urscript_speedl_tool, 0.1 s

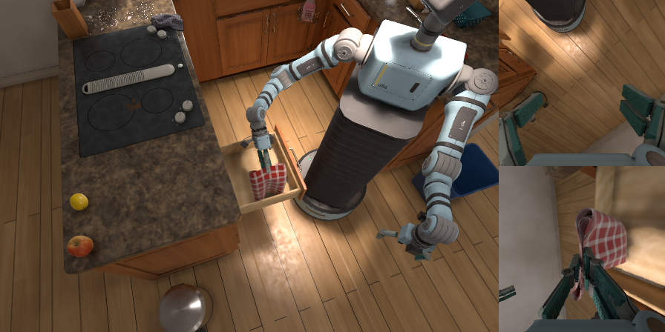R 74 1027 494, 22 71 -67, -22 70 68, 5. L 498 942 164, 0 100 0, 89 0 -45, 120. Camera 1970, 0 90 44, 100 0 0

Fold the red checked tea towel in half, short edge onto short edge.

speedl(in_tool([0.000, 0.000, 0.000, 0.00, 0.00, 0.00]), a=5) # right
rq_move(255) # right
speedl(in_tool([0.000, 0.000, 0.000, 0.00, 0.00, 0.00]), a=5) # left
rq_move(0) # left
